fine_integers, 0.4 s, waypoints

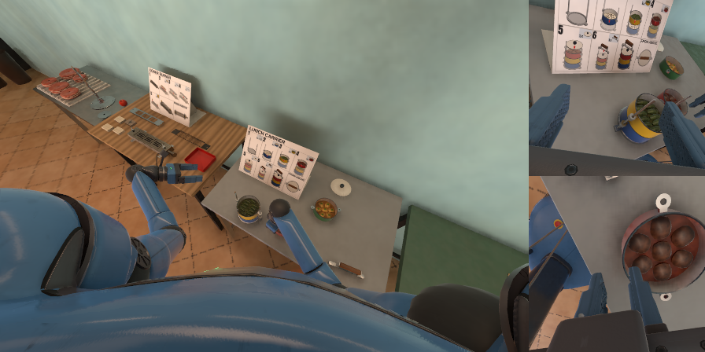R 352 -9 934, 0 1 -100, 84 -54 -1, 27. L 508 378 1087, 44 -79 -43, -75 -58 31, 94. Base. Camera 100 9 1758, 54 7 -84, 14 -99 0
35238,-921,93362,-27498,-15011,-24,2651,50778,37790,108682,20535,-7632,10536,9400,0,0,0

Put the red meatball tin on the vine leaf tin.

35350,-2107,90905,-27672,-14897,9,2651,50784,37795,108670,20536,-7631,10534,9400,0,-3,-2
